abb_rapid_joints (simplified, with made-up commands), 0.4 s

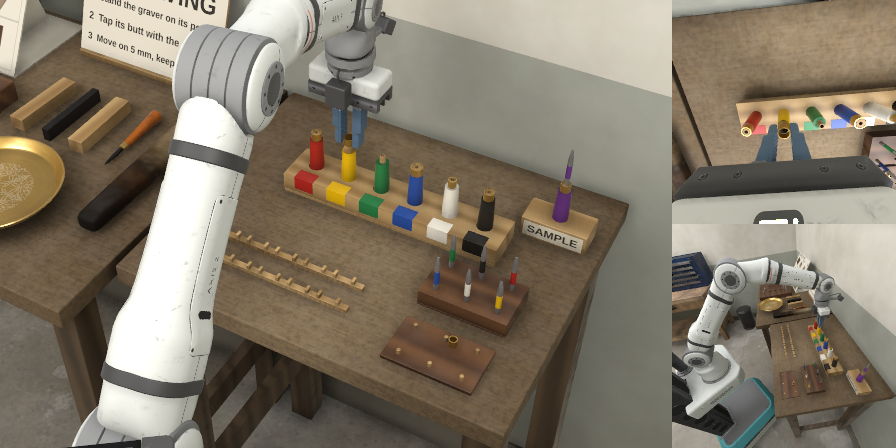R joints 28 38 75 0 68 9, 620 -292 113, 0 1 -100, -59 -80 -1, 17. Torso joints 380. Base. Camera -566 -135 1039, 73 -8 -68, -12 -99 -1
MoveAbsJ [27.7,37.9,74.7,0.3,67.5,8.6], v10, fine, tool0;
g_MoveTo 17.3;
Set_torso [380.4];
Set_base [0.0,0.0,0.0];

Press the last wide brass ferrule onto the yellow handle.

MoveAbsJ [27.7,38.4,75.6,0.3,66.0,8.7], v30, fine, tool0;
g_MoveTo 8.3;
